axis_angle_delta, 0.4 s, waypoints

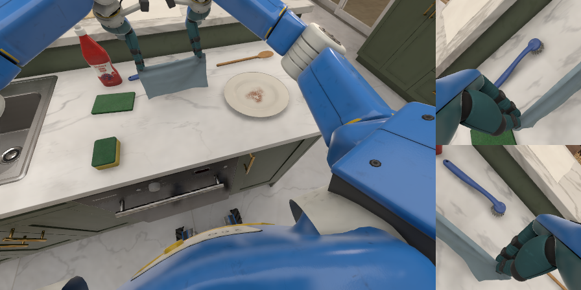R 690 -131 149, -30 -2 -95, 95 5 -30, 0, tips 14 39 125, 21 47 125, 5 48 125. L 677 65 149, -31 -2 -95, -95 -5 31, 0, tips 14 -39 125, 21 -49 125, 8 -50 125. Base. Camera 131 -21 472, 49 -16 -86, -31 -95 0

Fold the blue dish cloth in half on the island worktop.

right position: 0.0 -0.1 -0.5; rotation: 0.04 -1.00 0.00 14.4; thumb: 0.5 3.7 -2.0; index: -0.4 -2.4 -1.3; middle: -0.1 -1.2 -0.7
left position: 0.0 0.0 -0.5; rotation: 0.06 -1.00 0.00 14.5; thumb: 0.6 -3.7 -2.0; index: -0.3 2.4 -1.3; middle: -0.3 1.1 -0.6
base: 0.0 0.0 0.0
